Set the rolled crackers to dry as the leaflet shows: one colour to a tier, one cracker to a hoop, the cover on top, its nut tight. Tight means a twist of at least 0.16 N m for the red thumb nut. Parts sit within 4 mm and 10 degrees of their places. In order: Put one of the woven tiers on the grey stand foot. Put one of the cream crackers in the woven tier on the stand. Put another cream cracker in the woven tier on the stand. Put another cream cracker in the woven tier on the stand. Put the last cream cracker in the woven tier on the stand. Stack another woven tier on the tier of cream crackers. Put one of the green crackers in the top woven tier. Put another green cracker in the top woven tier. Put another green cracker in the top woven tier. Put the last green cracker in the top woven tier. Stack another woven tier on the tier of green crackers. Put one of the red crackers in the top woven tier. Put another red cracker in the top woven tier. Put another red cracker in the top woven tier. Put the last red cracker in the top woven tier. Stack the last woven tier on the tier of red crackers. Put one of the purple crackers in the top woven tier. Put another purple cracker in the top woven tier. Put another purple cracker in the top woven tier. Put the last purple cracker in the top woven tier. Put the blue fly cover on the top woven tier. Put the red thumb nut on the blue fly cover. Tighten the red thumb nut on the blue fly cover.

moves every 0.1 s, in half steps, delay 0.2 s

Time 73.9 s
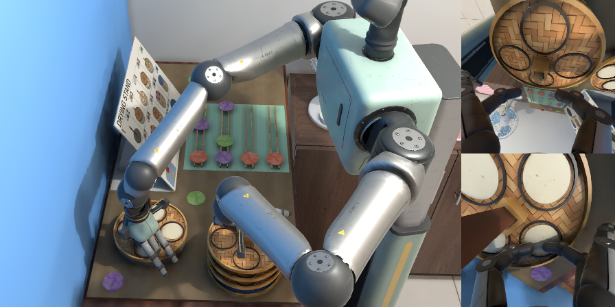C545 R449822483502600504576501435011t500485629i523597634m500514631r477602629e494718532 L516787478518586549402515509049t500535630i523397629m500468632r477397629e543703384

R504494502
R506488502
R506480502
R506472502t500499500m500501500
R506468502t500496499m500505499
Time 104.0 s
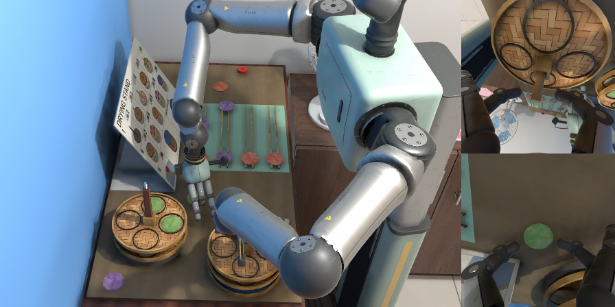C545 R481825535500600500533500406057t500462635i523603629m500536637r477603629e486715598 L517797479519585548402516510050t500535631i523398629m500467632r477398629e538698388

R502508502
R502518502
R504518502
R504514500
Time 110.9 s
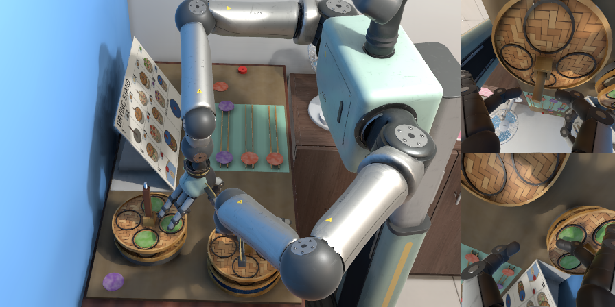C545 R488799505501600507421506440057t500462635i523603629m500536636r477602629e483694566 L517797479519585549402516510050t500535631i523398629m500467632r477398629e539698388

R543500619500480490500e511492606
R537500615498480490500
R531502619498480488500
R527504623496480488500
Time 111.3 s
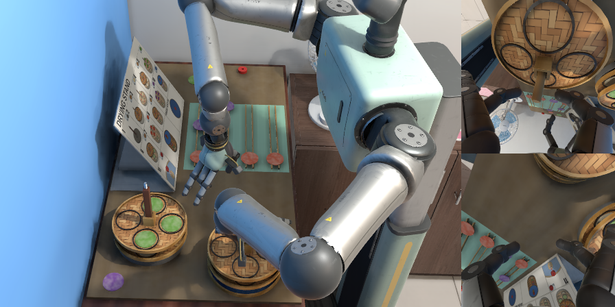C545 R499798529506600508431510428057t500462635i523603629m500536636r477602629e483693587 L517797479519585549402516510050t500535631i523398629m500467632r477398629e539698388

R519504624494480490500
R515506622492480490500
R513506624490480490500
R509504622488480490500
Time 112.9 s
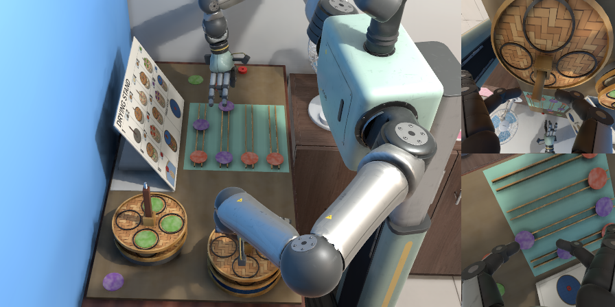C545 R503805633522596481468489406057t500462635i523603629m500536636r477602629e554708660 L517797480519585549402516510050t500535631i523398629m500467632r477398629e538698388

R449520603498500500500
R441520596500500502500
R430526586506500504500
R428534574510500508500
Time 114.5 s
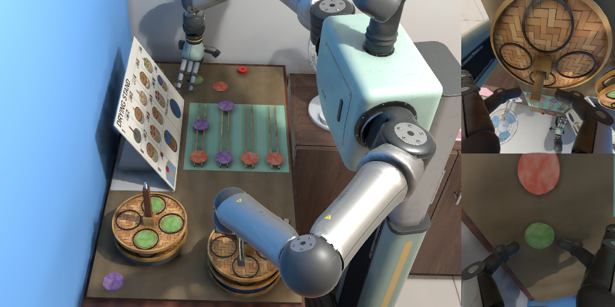C545 R473825677500600500469500405057t500462635i523603629m500536636r477602629e531711652 L517797479519585549402516510050t500535631i523398629m500467632r477398629e538698388

hold
hold
hold
R502508496
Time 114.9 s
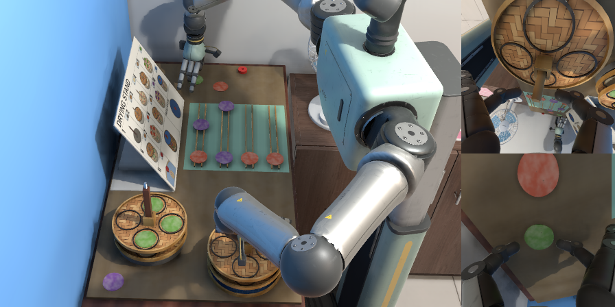C545 R474825677500600500469500405057t500462635i523603629m500536636r477602629e532711653 L517797480519585549402516510050t500535631i523398629m500467632r477398629e538698388

R502518494502500500500
R502518496
R500512498
R502506498
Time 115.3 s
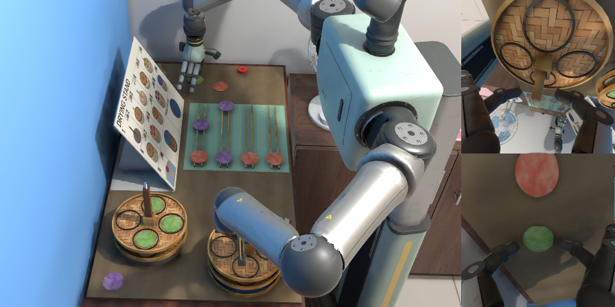C545 R474827676500600500469500405057t500462635i523603629m500536636r477602629e531711652 L517797480519585549402516510050t500535631i523398629m500467632r477398629e538698388

R502502498t500502498m500498498
R502506498t500502500i500499501m500497500
R502508498t500505499i500495504m500494499r500496504
Ri500494505m500494499r500494505
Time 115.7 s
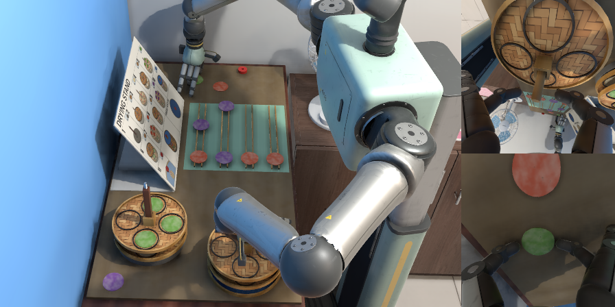C545 R473829676500600501469501405056t500462634i523603629m500536636r477602629e530712651 L517797479519585549402516510050t500535631i523398629m500467632r477398629e538698388

Ri500494505r500494505
R502506498t500503500i500494505r500494505
Rt500503499i500494505m500498499r500494505
Ri500493505r500493505
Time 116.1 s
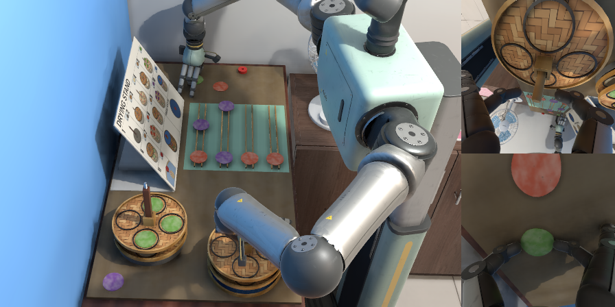C545 R473829676500600501469501405047t500465632i523597634m500530634r477598633e529713651 L517797479519585549402516510050t500535631i523398629m500467632r477398629e538698388

R502500498i500495504m500499499r500496503
R504486500t500503499i500497502m500498498
R510466504i500497502r500497502
R524446507
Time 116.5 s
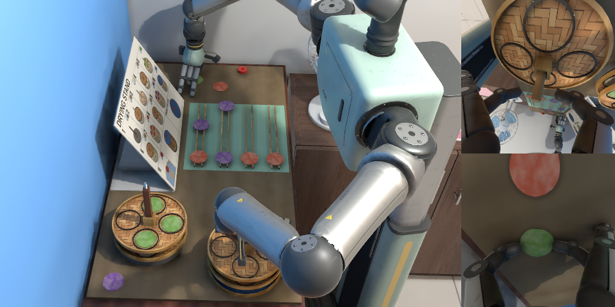C545 R473830676500600500469500405045t500466632i523594637m500529633r477594637e529713651 L517797480519585549402516510050t500535631i523398629m500467632r477398629e538698388

R540436505t500502499i500497502
R544436481500502500500i500497502r500498501
R539444449500504498500r500497502
R524448415500504498500t500502499r500497502
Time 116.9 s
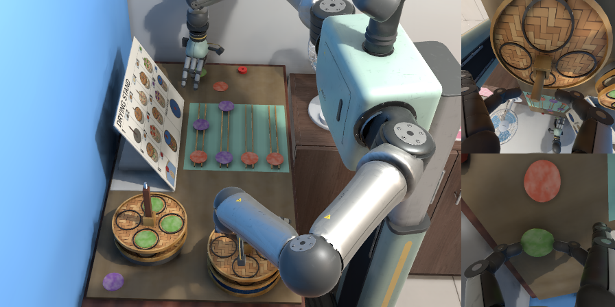C545 R477820678500600501469501405046t500467631i523591639m500530632r477591639e538709655 L517797480519585549402516510050t500535631i523398629m500467632r477398629e539698388

R509450394500504498500r500497502
R499452384498504498500
R493452382498506498500m500496498r500499500
R491456384498506498500
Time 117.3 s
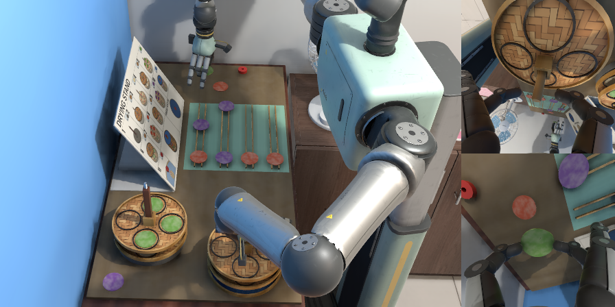C545 R483809662501600501466501406046t500467631i523588640m500530632r477588641e549706659 L517797480519585549402516510050t500535631i523398629m500467632r477398629e539698388

R489458386498504498500r500499500
R487458382498504498500r500497501
R483458382500506498500t500505497m500495497r500496502
R479456383500506498500e429484474
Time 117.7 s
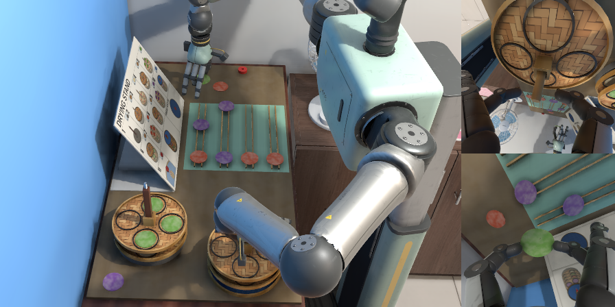C545 R480799637501600500463501407046t500466631i523588640m500530632r477586641e546705658 L517797480519585549402516510050t500535631i523398629m500467632r477398629e538698388

R475458387498504500500e423476466 Le500498502
R473458387498504500500e419466458
R473456387498506498500e415450448
R475458387498506498500e414432436
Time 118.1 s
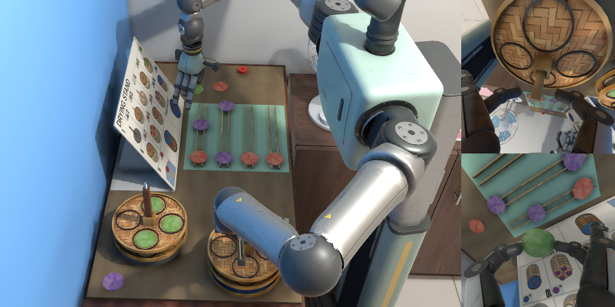C545 R476791612502600500459501409046t500467630i523588640m500531631r477582643e532702653 L517797480519585549402516510050t500535631i523398629m500467632r477398629e538698388

R475462387500504500500e420438432
R475460387500504500500e424440422
R475460387498506498500e430446416
R475462385498506498500e434458412
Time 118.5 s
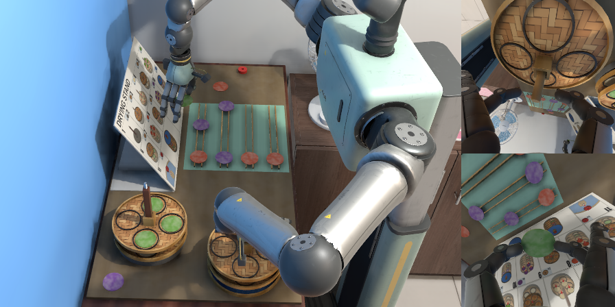C545 R469782588502600500456501410046t500467629i523588640m500531631r477582643e514690640 L517797480519585549402516510050t500535631i523398629m500467632r477398629e538698388

R475464379498504500500e437466404
R473470383498504500500e445462395
R469470387498506500500e453466395
R467472387e457478393
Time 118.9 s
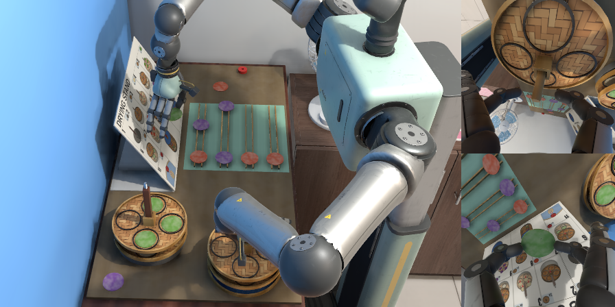C545 R463774563503600499452501412046t500467629i523588640m500531631r477582643e500680622 L517797479519585549402516510050t500535631i523398629m500467632r477398629e538698388

R467476385498504500500e461490387
R465482385e467498385
R463484385e475502381
R459496389e481508374
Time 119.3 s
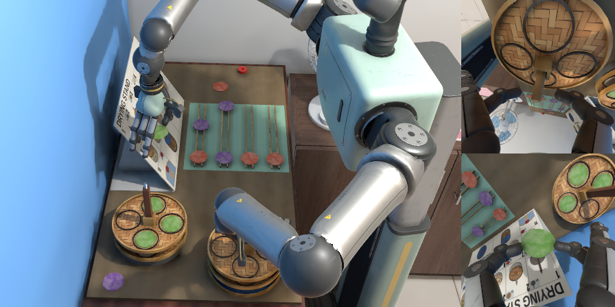C545 R456769538504600499449501414046t500467629i523588640m500531631r477582643e491674599 L517797479519585549402516510050t500535631i523398629m500467632r477398629e538698388

R457510391
R453528403
R454548421
R463572447
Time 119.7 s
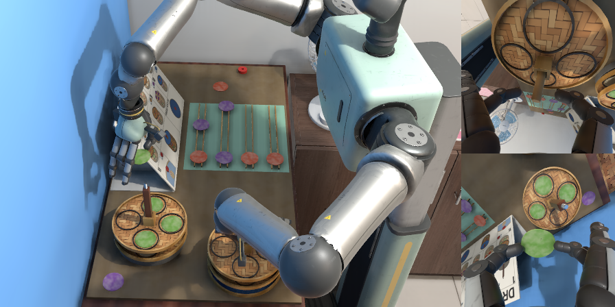C545 R446768513504600499449501414046t500467629i523588640m500531631r477582643e486676572 L517797479519585549402516510050t500535631i523398629m500467632r477398629e538698388

R477590473
R492596492
R502590504
R504584508
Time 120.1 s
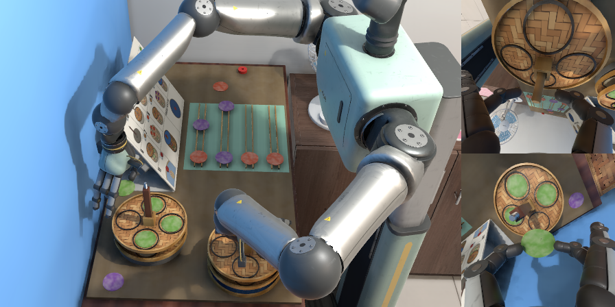C545 R438783499505600499449501414046t500467629i523588640m500531631r477582643e486688552 L517797479519585549402516510050t500535631i523398629m500467632r477398629e538698388

R502576506
R502562504
R502548504
R502532504
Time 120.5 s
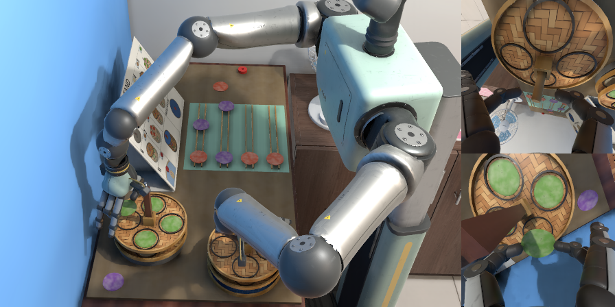C545 R438801499504600498449501414046t500467629i523588640m500531631r477582643e485701550 L517797479519585549402516510050t500535631i523398629m500467632r477398629e538698388

R504522504
R504510504
hold
hold
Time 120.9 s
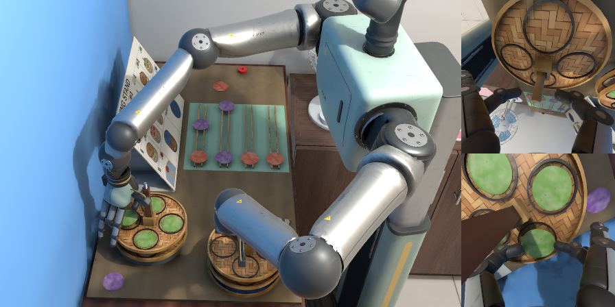C545 R438810499504600498449501414046t500467629i523588640m500531631r477582643e486706548 L517797479519585549402516510050t500535631i523398629m500467632r477398629e538698388

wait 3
R500498506
R500498508
hold
hold
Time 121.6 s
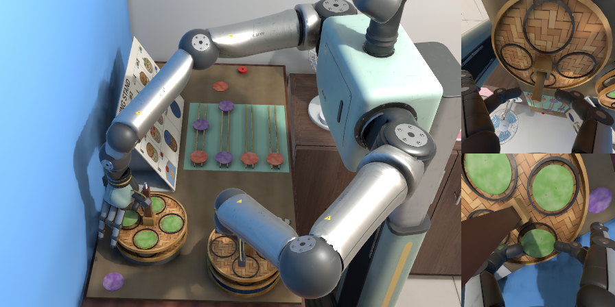C545 R438810499504600498449500414046t500467629i523588640m500531631r477582643e486707548 L517797479519585549402516510050t500535631i523398629m500467632r477398629e538698388

R504502502
R506506500
R506506502
Rt500502499m500495499
